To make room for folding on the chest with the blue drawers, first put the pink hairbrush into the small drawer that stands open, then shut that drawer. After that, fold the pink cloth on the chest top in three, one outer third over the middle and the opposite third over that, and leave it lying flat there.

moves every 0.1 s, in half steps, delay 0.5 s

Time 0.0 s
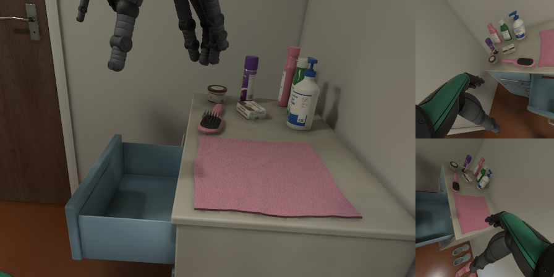C525 R487518341500600500572500569096t515488623i521606624m504606625r487607622l472604602e426527283 L434517455499600501428500430096t515512623i521394624m504394625r487393622l472396602e347493481

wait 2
R501502498502502501500
R504504495504504501500
R509508493505506504500
R513512490507508505500e499512502
R515516489509510505500e497520501
R516520487510512506500e500522504
R518526486512514509500e497526503
R523532485513516509500e495526502
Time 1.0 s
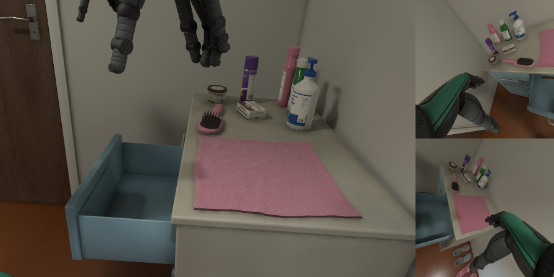C525 R487519341499600501573500568096t515488623i521606624m504606625r487607622l472604602e426528282 L435517455499600501428500430096t515512623i521394624m504394625r487393622l472396602e347494481

R527536487515516512500e498530506
R528542489516518513500e499534508
R529550496518518514500e499544513
R530556501521518517500e502544516
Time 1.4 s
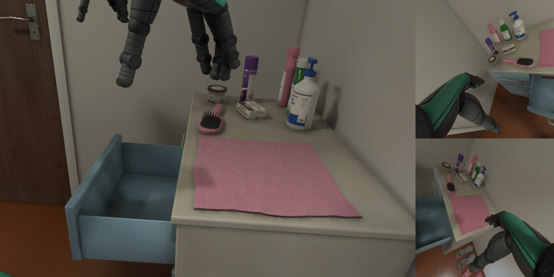C525 R491523338494599509579499561096t515488623i521606624m504606625r487607622l472604602e425532283 L435517455499600501428500430096t515512623i521394624m504394625r487393622l472396602e347493480

R531560510521518519500e505546521
R531566519521518519500e507550526
R533570532522516521500e511550532
R531574546524514522500e515552540
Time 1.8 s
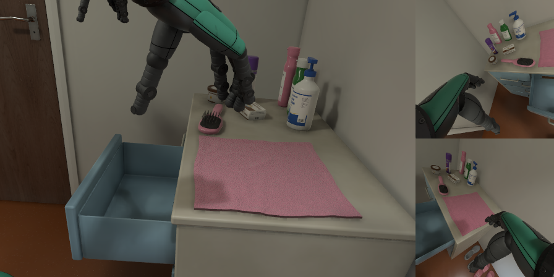C525 R496531337488597520585500552096t515488623i521606624m504606625r487607622l472604602e425537284 L435517455499600501428500430096t515512623i521394624m504394625r487393622l472396602e347493481

R530574561522512521500e518552548 L500498500
R527572579519510522500e522550554
R525568597519506522500e526546561
R519560617517502522500e529540569
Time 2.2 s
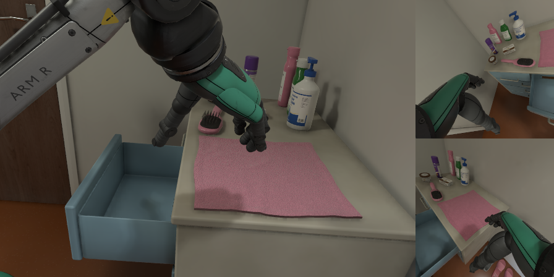C525 R502544340478590537591505542096t515488623i521606624m504606625r487607622l472604602e426547288 L435517455499600501428500430096t515512623i521394624m504394625r487393622l472396602e347493480

R513550634516500519500e531534576
R505540648512498518500e533528581
R498528660511496515500e535520586
R491516668508492514500e538508590
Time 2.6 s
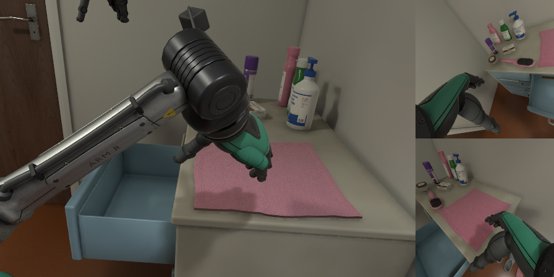C525 R507558355467579551592515536096t515488623i521606624m504606625r487607622l472604602e430557297 L435517455499600501428500430096t515512623i521394624m504394625r487393622l472396602e347493480

R481506673503490510500
R471502671496490505500
R460498665490490503500e530480589
R453496655485492499500e530470582
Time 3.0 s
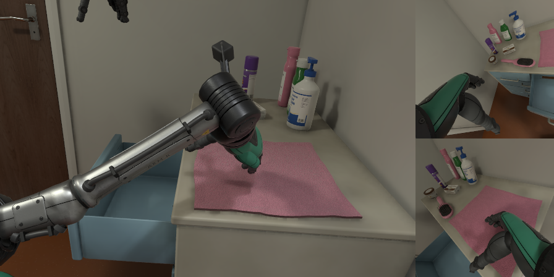C525 R509568384455568558588524540096t515488623i521606624m504606625r487607622l472604602e437564313 L435517455499600501428500430096t515512623i521394624m504394625r487393622l472396602e347493480

R451492644483492494500e527464581
R451492631481492488500e521460579
R453490617479496483500e519454574
R457494599476498480500e515452568
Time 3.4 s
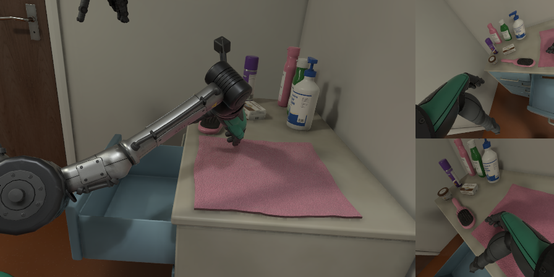C525 R503570423445565553583531547096t515488623i521606624m504606625r487607622l472604602e446562337 L435517455499600501428500430096t515512623i521394624m504394625r487393622l472396602e347493480

R464498583473500477500e510450562
R472500566473504475500e506448556
R481498550474508473500e505448549
R491496533474512477500e503448542
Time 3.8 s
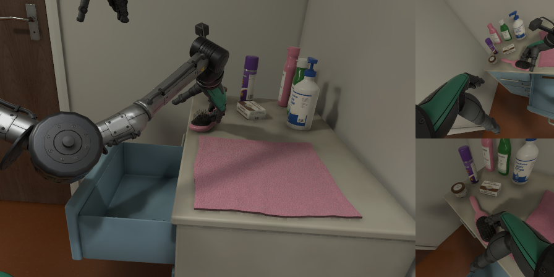C525 R495569447446574541582533548096t515488623i521606624m504606625r487607622l472604602e450556350 L435517455499600501428500430096t515512623i521394624m504394625r487393622l472396602e347493480

R501496515475516482500e504448534
R509492499476522484500e504446527
R518488486477526487500e503446520
R523482479479530488500e501450520
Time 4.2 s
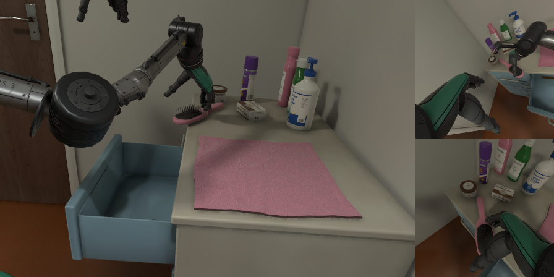C525 R488569464463590525588526539096t515488623i521606624m504606625r487607622l472604602e453543366 L435517455499600501428500430096t515512623i521394624m504394625r487393622l472396602e347493480

R527478474482530486500e500454517
R530478473484528485500e499456513
R532474474487526484500e498458510
R530474473489524485500e498466510
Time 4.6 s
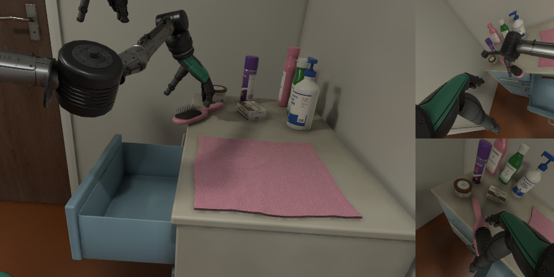C525 R490568465475596514595521524096t515488623i521606624m504606625r487607622l472604602e453535371 L435517455499600501428500430096t515512623i521394624m504394625r487393622l472396602e347493480

R527474474490522487500e497470507
R524478477494520489500e498474506
R518480481495516490500e499478504
R514482486497512492500e497484503
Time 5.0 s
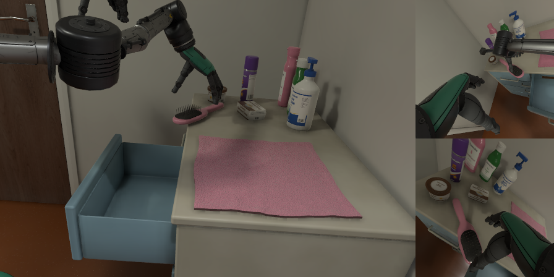C525 R496564459487599506599513502096t515488623i521606624m504606625r487607622l472604602e454525374 L435517455499600501428500430096t515512623i521394624m504394625r487393622l472396602e347493480

R510488491498508495500e498490506
R506492496
R501498496
hold
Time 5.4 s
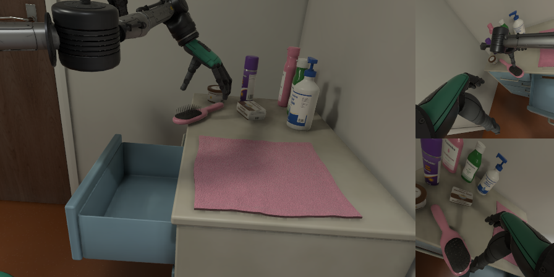C525 R502559454497600502599504485096t515488623i521606624m504606625r487607622l472604602e453518375 L435517455499600501428500430096t515512623i521394624m504394625r487393622l472396602e347494480

hold
hold
R492510510503510499500t500503501i500497501m500497500r500497500l500498501
R486520520506522496500t500507502m500498500
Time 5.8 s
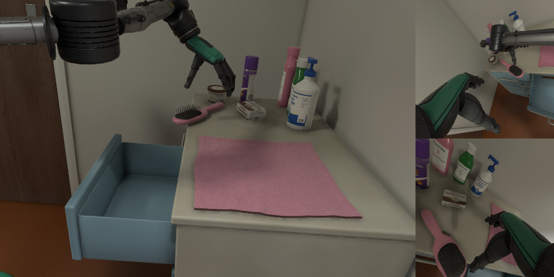C525 R504557452500600500598500481096t515488623i521606624m504606625r487607622l472604602e453516375 L435517455499600501428500430096t515512623i521394624m504394625r487393622l472396602e347494480

R480528529508530495500t500502501i500498501m500498500r500498500l500499501
R476530534511534494500m500499500
R474534535512536492500
R474536533512536492500
R478546530511534494500
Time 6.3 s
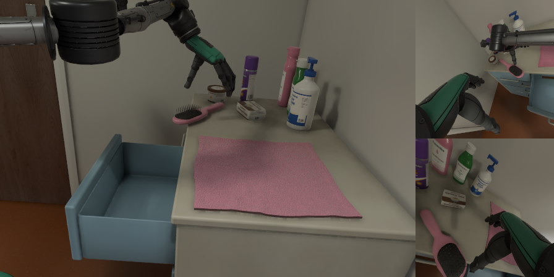C525 R504557453500600501598500478096t515488623i521605624m504606625r487606622l472604602e453516376 L435517455499600501428500430096t515512623i521394624m504394625r487393622l472396602e347493480

R482558525508528495500
R490562515505516498500
R496558505
R500550500
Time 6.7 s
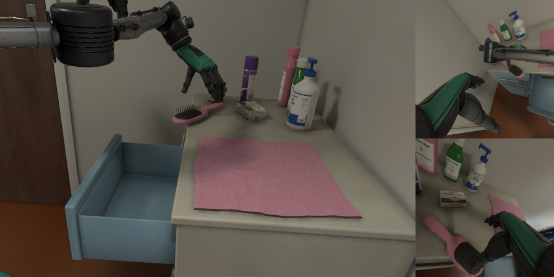C525 R500564460506600508590498456096t515490624i521602625m504604625r488604622l472602604e447520385 L435517455499600501428500430096t515512623i521394624m504394625r487393622l472396602e347493480

R500538500
R498522499
hold
Rm499499501
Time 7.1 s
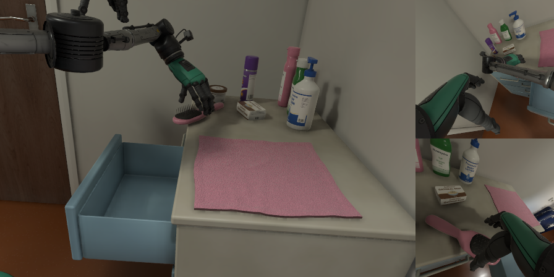C525 R496575465511599512580498440096t515490624i521602625m504604625r488604622l472602604e440525394 L435517455499600501428500430096t515512623i521394624m504394625r487393622l472396602e347493480

hold
R503508499t500504500i500499500m499495501r500497500l500497501 L502500501
R503502499t500506500i500497500m499493501r500495500l500496502
R502496501t500506500i500498500m499493501l500495502
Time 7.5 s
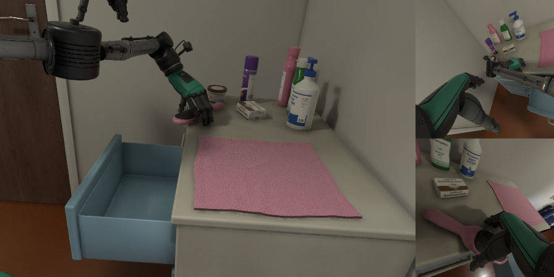C525 R496581465512598512580498439096t515490624i521602625m505604624r488604622l472602604e439529395 L434517455500600501428500430096t515512623i521394624m504394625r487393622l472396602e347493480

R499496502t500506500i500501499m499493501r500495500l500495502
Rt500506500i500504498m500494500r500495500l500495502
R498498499t500506500i500504498m500494500r500495500l500494501
Rt500506500i500509497m500494500r500495500l499495501
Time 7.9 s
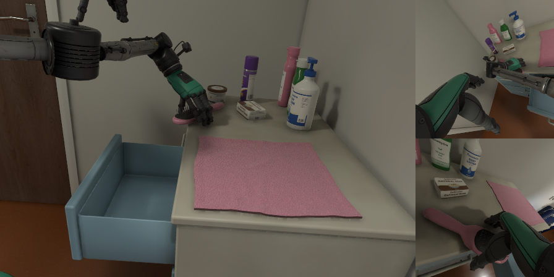C525 R496582465513598512580497440096t515491624i521601626m505604624r488603622l472601604e439529395 L434517455500600501428500430096t515512623i521394624m504394625r487393622l472396602e347494481

Rt500506500m500494500r500495500l499497500
Rt500506501m500495501r500495500l499501499
Rt500506500m500495500r500495500l499503498
Rt500505500m500495500r500495500l499503498
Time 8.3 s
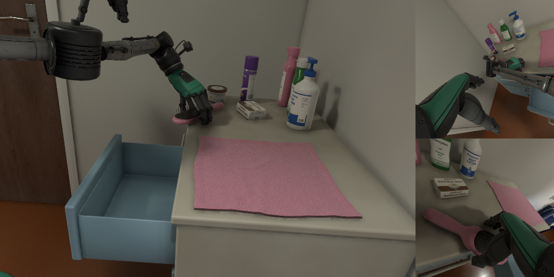C525 R496581465512599512580498440082t515500624i521595627m504598625r488597622l473590609e439528395 L435517455499600501428500430096t515512623i521394624m504394625r487393622l472396602e347494481

Rt500498500m500495500r500495500l499504498
Rm500495500r500495500l499508498
Rt500508500i500501500m500499500r500505500l499510497
Rt501525498i500493502m500496500r500506500
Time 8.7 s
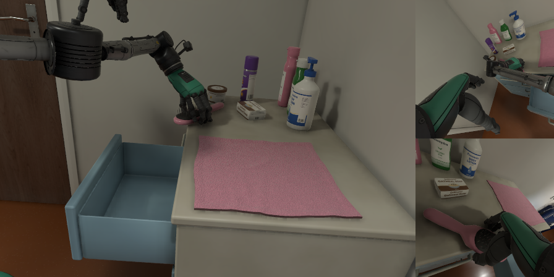C525 R496581465511599513580498440073t515507625i520599626m504591625r488590622l473582611e439528395 L434517455499600501428500430096t515512623i521394624m504394625r487393622l472396602e347493481

R498496499t502538492i500484503m500492499
R497476492t502536491i500483502m500486498e514484486
R496452483i500486501m500478496r500494500l500499500e529474470
R491432467500498500500t501531491m501476496r500492500e544468446
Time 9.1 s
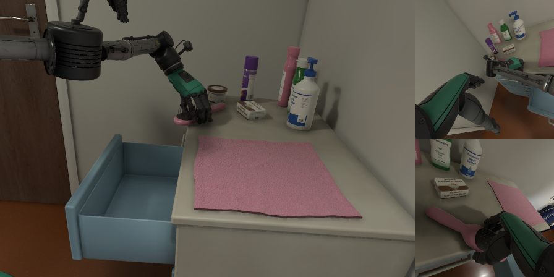C525 R496581465511599513580498440071t515507625i520599626m504586625r488585622l473584611e439528394 L434517455499600501428500430096t515512623i521394624m504394625r487393622l472396602e347493481

R485432451500492500500t500531491m501476496
R478450429500484500500t499532490r501493500
R471476409500476500500r501493500
R468496395499472502500
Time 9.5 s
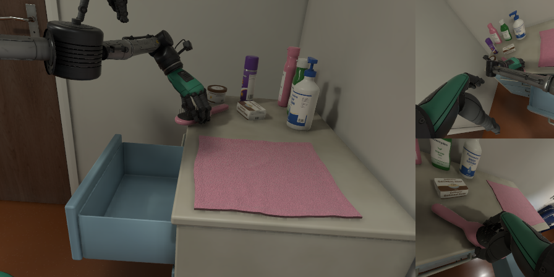C525 R496580465511599512580498440058t517519624i521592628m504592626r488592622l473590609e440527393 L434517455499600501428500430096t515512623i521394624m504394625r487393622l472396602e347493481

R465502392499470502500e538500358
R465502392499468502500t498533490l499503499e523496363
R465502392499468502500e509496366
R465506392499470502500e495498367
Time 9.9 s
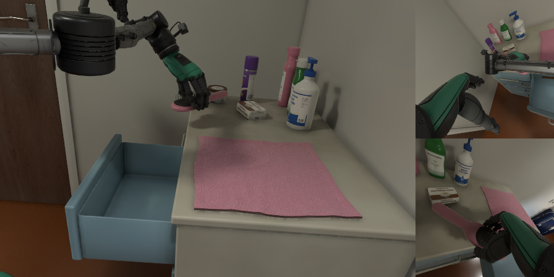C525 R493567455512598514583498444058t518517625i520590628m504590625r487589622l473585610e451522379 L434517455499600501428500430096t515512623i521394624m504394625r487393622l472396602e347493481

R464510394499470502500t497533490r501493500
R467518397499472502500
R467526402499474502500
R471536409498478499500
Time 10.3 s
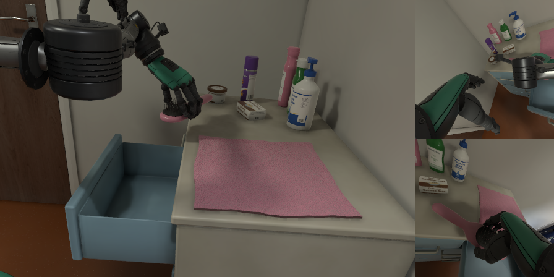C525 R486567434509598516593498463058t518517624i520589628m504590625r487589622l473585610e460523350 L435517455499600501428500430096t515512623i521394624m504394625r487393622l472396602e347494481

R473542421498482499500
R478538436499488502500
R484528453499492502500
R491516473
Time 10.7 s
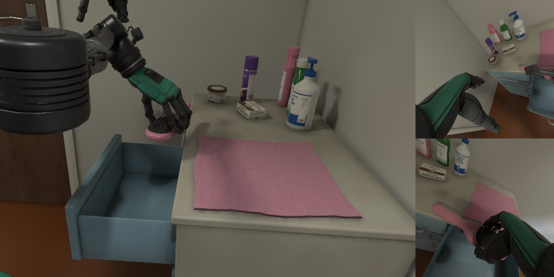C525 R479569412505598517598498483058t516517624i520589628m504590625r488589622l473585610e457523322 L434517455499600501428500430096t515512623i521394624m504394625r487393622l472396602e347494481

R495506490500498500500
hold
R500498500t497533490
hold
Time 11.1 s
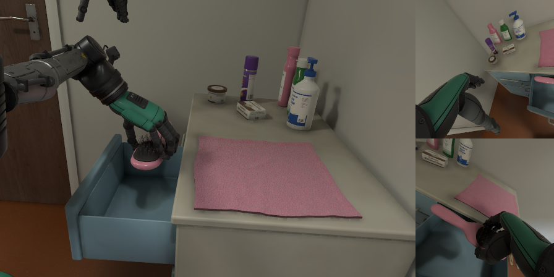C525 R473577396502598517600498496058t516516624i520589628m504590625r488589622l473585610e447522303 L434517455499600501428500430096t515512623i521394624m504394625r487393622l472396602e347494481

hold
R500522500
R500546500
R500568500
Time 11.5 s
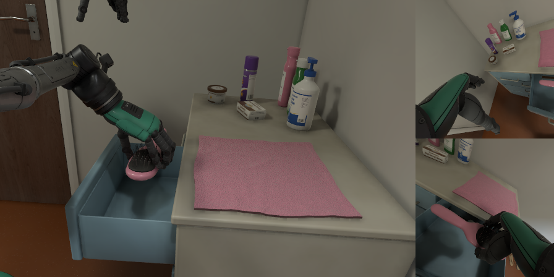C525 R472580392502598517600498498058t516516624i520589628m504590625r488589622l473585610e444522299 L434517455499600501428500430096t515512623i521394624m504394625r487393622l472396602e347494481

R500576500
R500582500
R500584500
R498582499t500534491i500492500
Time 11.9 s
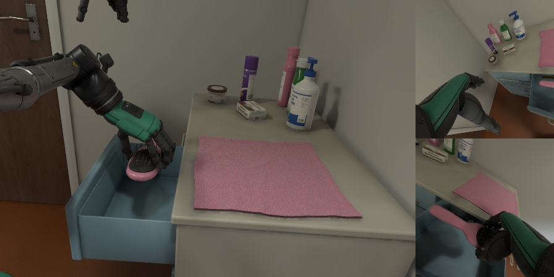C525 R472581392502599517600498498058t514516624i520588628m504589625r488589622l473585610e444522299 L434517455499600501428500430096t515512623i521394624m504394625r487393622l472396602e347493481

R498578499e514518525
R500566500
R502550501
R499538497
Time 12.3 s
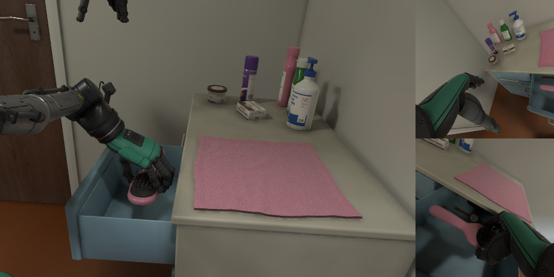C525 R472596392502599517600499498058t514516624i520588628m504589625r488589622l473585610e446525302 L434517455499600501428500430096t515512623i521394624m504394625r487393622l472396602e347494481

R499528497
R498516499
hold
R500498500t501534490m502478496r500493500
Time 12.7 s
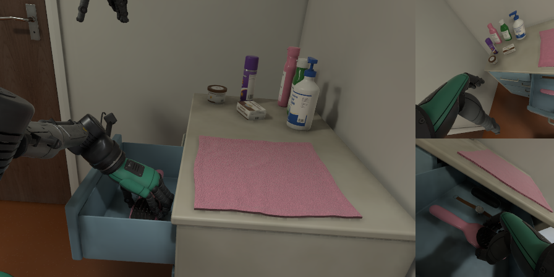C525 R472613392502599517600498498058t514516624i520588628m504589625r488589622l473585610e449530307 L434517455499600501428500430096t515512623i521394624m504394625r487393622l472396602e347494481

hold
hold
hold
hold
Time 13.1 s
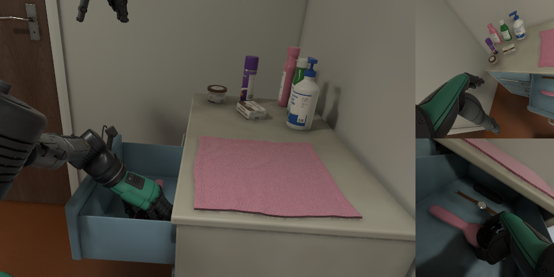C525 R472619392502599517600498498058t514516624i520588628m504589625r488589622l473586610e450532309 L434517455499600501428500430096t515512623i521394624m504394625r487393622l472396602e347494481

R500496500
hold
R500498500
hold
Rt502534491m500478496
Rt500518497i500496500m500489499r500496500l500501500
Rt499500500i500499500m500499500r500501500l500499500
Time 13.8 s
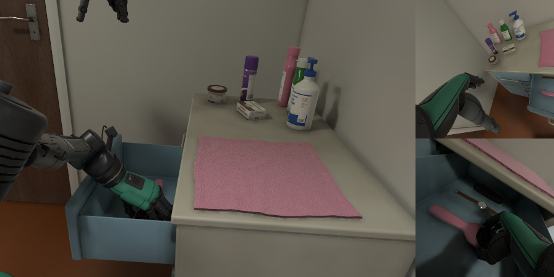C525 R472619392502599517600498498058t514516624i521588628m505589625r488589622l473586610e450532309 L434517455499600501428500430096t515512623i521394624m504394625r487393622l472396602e347494481

Rt499499500i500501500m501501500l500501500
Rt499499500i500502501m501502500r500502500l500502499
Rt500499499i500502500m500502500r500503500
Rt500499500i500503500m500503500r500503500l500503499
Rt500489500i500508499m500508500r500508500l500507498
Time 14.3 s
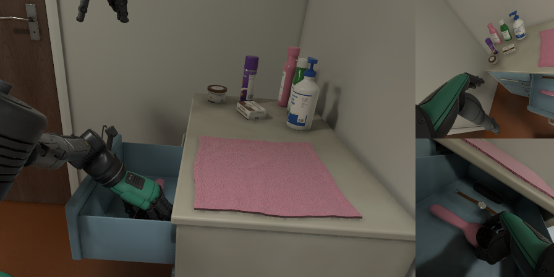C525 R472619392502599517600498498058t516516624i521588628m504589625r487589622l473586610e450532309 L434517455499600501428500430096t515512623i521394624m504394625r487393622l472396602e347494481

Rt500483500i500511498m500509500r500509500l500508497
Ri500510497m499505500r500505500l499508497
Ri500508498m499500500r500500499l499504498
Rt500498500m499497500r500498500
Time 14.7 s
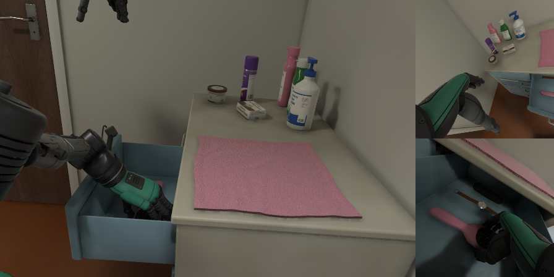C525 R472619392502599517600498498063t515513624i521590628m505592625r487591622l473588609e450532309 L434517455499600501428500430096t515512623i521394624m504394625r487393622l472396602e347494481

Ri500502499
hold
Ri500501500l501499501
Ri500501500
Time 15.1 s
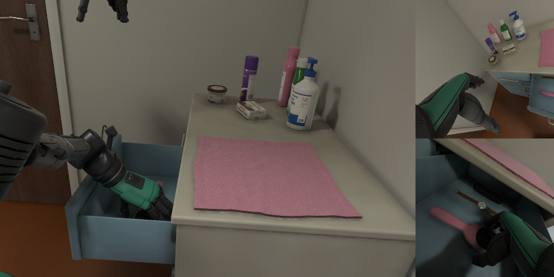C525 R472619392502599517600498498087t515498624i521600626m505600625r487600622l473595607e450532309 L434517455499600501428500430096t515512623i521394624m504394625r487393622l472396602e347494481

R500486500t501506500i500497500m500495500r500495500l501485504
R500460500t501512500i500490500m500489500r500489500l500492503
R500430500t500513500i500491500m500488500r500489500l500493502
R500410500t500512500i500494499m500488500r500488500l500495500
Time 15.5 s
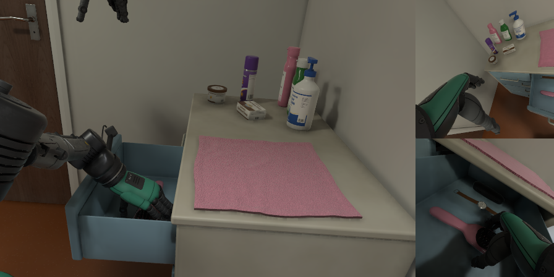C525 R472619392502599517600498498088t514496624i521601626m504597625r487598622l472598605e450532309 L434517455499600501428500430096t515512623i521394624m504394625r487393622l472396602e347494481

R500400500t500511500i500493499m500489500r500488500
R500396500t500504500i500490500m500495500r500495500l500495500
R497396501t500503500i500490500m500495500r500495500l500496500
R494396504t500498500m500499500r500498500
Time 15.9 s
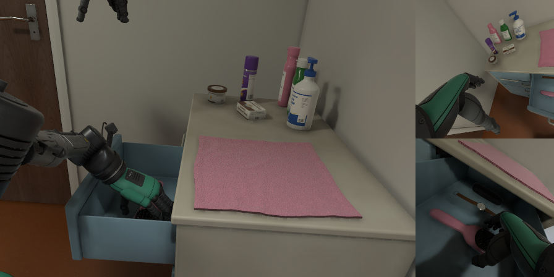C525 R472614392502598517600498498073t515504624i521595627m504590626r487591622l473588609e449529306 L435517455499600501428500430096t515512623i521394624m504394625r487393622l472396602e347494481

R476412517498494499500t500509499i500498500m500496499
R449436538496488494500t500501500i500498500m500499500
R423466556493484491500t500503500i500498500m500498500e541502565
R411490564491482490500t501513498i500490499m500496499e550508592
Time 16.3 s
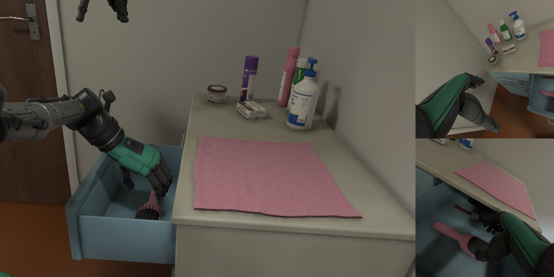C525 R472596392502598517600498498053t515515624i521587626m504579626r487579622l473582609e446525302 L434517455499600501428500430096t515512623i521394624m504394625r487393622l472396602e347494481

R407502569491482490500t500499500i500498500m500501500e551516612
R403508568491482490500i500498500m500501500
R403506568491480490500
R403506568491480490500m500501500
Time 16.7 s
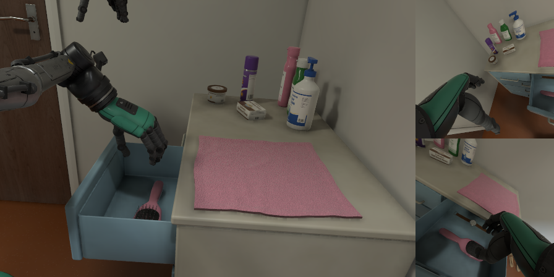C525 R467578396503599516600497502044t515519624i521581626m504576625r487577622l473579609e447523302 L434517455499600501428500430096t515512623i521394624m504394625r487393622l472396602e347494481

R406516565493482491500e505524641
R412530561493482491500e494520633
R433550547494486493500e487510606
R462574526e486514563
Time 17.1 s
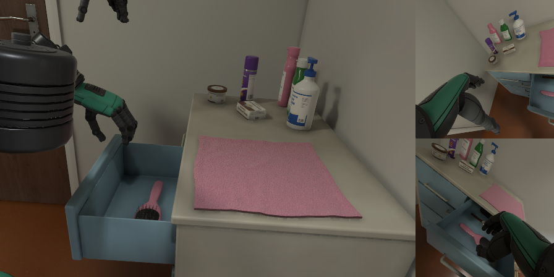C525 R449577409509599511598489515040t515521624i521576626m504576625r487577622l473579609e457526323 L434517455499600501428500430096t515512623i521394624m504394625r487393622l472396602e347494481

R490588509e489526524
R507590498501500498500e492534503
R530572494501504492500e496526494 L501500498
R556544494503510486500e501510485
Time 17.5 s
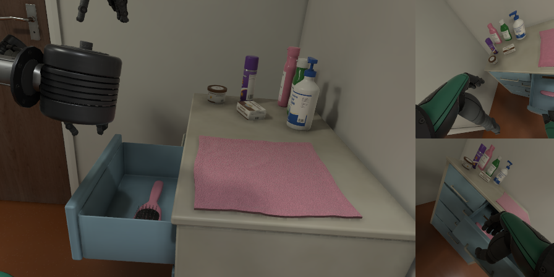C525 R430580422515599506594483528044t515517624i521576626m504576625r487577622l473579609e459531352 L434517455499600501428500430096t515512623i521394624m504394625r487393622l472396602e347493481

R575520490505516482500
R582510489503518480500
R584508487503516480500
R583506489503516480500e505492482
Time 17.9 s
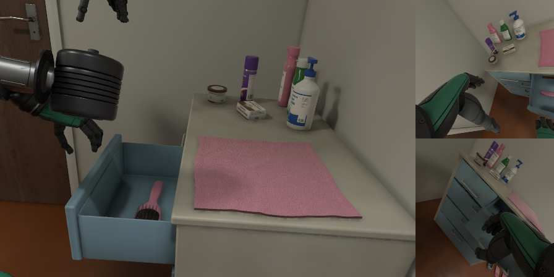C525 R426597426517598505593482531044t515517624i521576626m504577625r487577622l473579609e456536361 L434517455499600501428500430096t515512623i521394624m504394625r487393622l472396602e347493481

R583506489503516480500e503492486
R583504489503516480500e501502485
R583506489503516482500m500503501
R583508489503518480500
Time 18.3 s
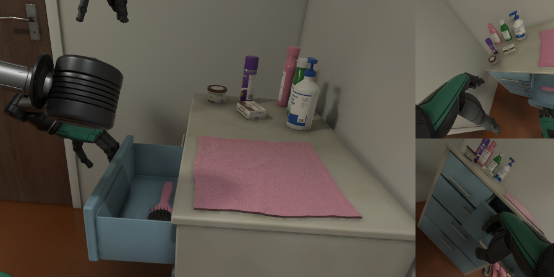C525 R439603424530595505593470522044t515517624i521576626m504575625r487577622l473579609e457537358 L434517455499600501428500430096t515512623i521394624m504394625r487393622l472396602e347494481

R581508490505516482500
R574506492504512484500m499504501
R565502493502510488500m499505501
R551502496
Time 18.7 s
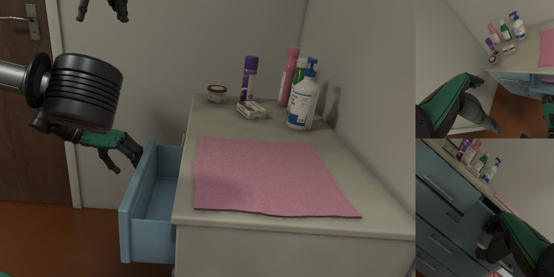C525 R457604422544590503589456512043t515517624i521576626m504574625r487577622l473579609e457536354 L434517455500600501428500430096t515512623i521394624m504394625r487393622l472396602e347493481

R539500498501502498500m499505500
R530500499
R522498498
hold
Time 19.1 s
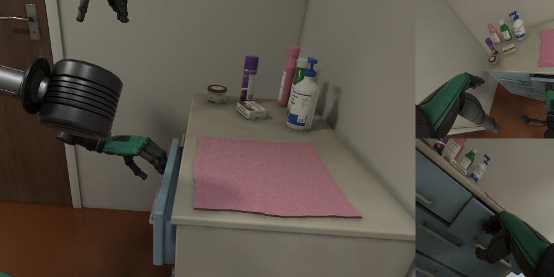C525 R474606420555584500584445501043t515517624i521576626m504575625r487577622l473579609e457538352 L434517455499600501428500430096t515512623i521394624m504394625r487393622l472396602e347494481

R513502499m500510502e502492501
Rm500512502
R511504500m500513503
Rm500515503
